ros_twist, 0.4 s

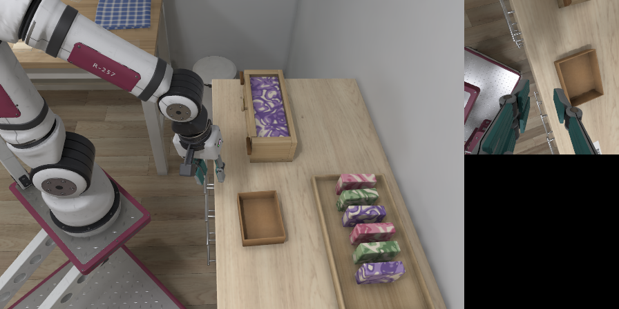R 525 -237 1008, 16 -11 -98, 47 -87 17, 33. Camera 203 -562 1663, 48 39 -79, 67 -74 4

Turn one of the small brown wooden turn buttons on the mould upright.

twist: {linear: {x: 0.217, y: 0.090, z: -0.051}, angular: {x: -0.13, y: -0.11, z: 0.48}}
gripper: {position: 0.033}
